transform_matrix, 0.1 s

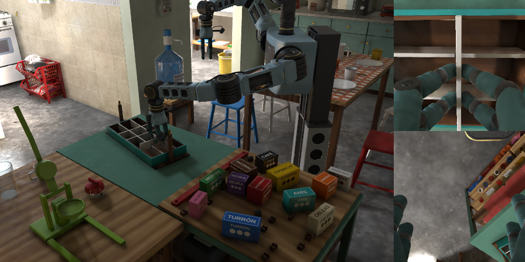R 385 -261 304, 0 0 -100, 0 100 0, 112, tips 19 -66 131, 19 66 131, -19 66 131, -19 -66 131. L 604 201 66, 2 -3 -100, -62 79 -4, 0, tips 18 6 131, 19 -8 131, -19 -8 130, -19 7 130. Base. Camera 432 1554 779, 1 -89 -45, -100 0 -2
right matrix: -1.000 0.000 -0.002 0.385 0.000 1.000 0.002 -0.261 0.002 0.002 -1.000 0.304; gripper: 0.112; thumb: 0.019 -0.066 0.131; index: 0.019 0.066 0.131; middle: -0.019 0.066 0.131; ring: -0.019 -0.066 0.131
left matrix: -0.787 -0.617 0.023 0.604 -0.617 0.786 -0.028 0.201 -0.001 -0.037 -0.999 0.066; gripper: 0.000; thumb: 0.018 0.006 0.131; index: 0.019 -0.008 0.131; middle: -0.019 -0.008 0.130; ring: -0.019 0.007 0.130
base: 0.000 0.000 0.000

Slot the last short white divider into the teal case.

right matrix: -1.000 0.000 -0.002 0.385 0.000 1.000 0.001 -0.261 0.002 0.001 -1.000 0.304
left matrix: -0.786 -0.618 0.020 0.604 -0.618 0.786 -0.024 0.201 -0.001 -0.032 -1.000 0.064; thumb: 0.018 -0.014 0.120; index: 0.020 0.024 0.108; middle: -0.018 0.023 0.110; ring: -0.018 -0.022 0.111
